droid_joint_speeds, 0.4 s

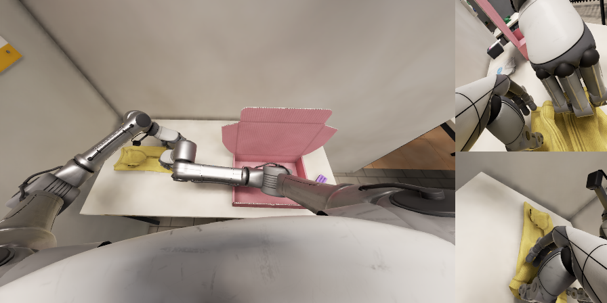R joints 32 2 -68 94 17 -66 22, 459 210 54, 1 1 -100, 50 87 1, 39, tips 14 23 134, 25 78 135, 7 79 135, -11 79 131. L joints 32 43 -41 95 85 -71 -59, 567 202 55, 0 0 -100, 10 99 0, 39, tips 14 -23 134, 25 -78 135, 6 -79 135, -11 -79 131. Torso joints 842. Base. Camera 123 -6 724, 51 -7 -86, -13 -99 0

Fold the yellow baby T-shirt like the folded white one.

[0.08, 0.00, -0.06, -0.21, 0.22, 0.24, -0.25, 0.62, 0.000, 0.000, 0.000, 0.000, 0.000, 0.000, 0.000, 0.000, 0.000, 0.000, 0.000, 0.000, -0.03, -0.08, -0.06, -0.09, -0.07, 0.07, -0.05, 0.62, 0.000, 0.000, 0.000, 0.000, 0.000, 0.000, 0.000, 0.000, 0.000, 0.000, 0.000, 0.000, 0.000, 0.000, 0.000, 0.000]
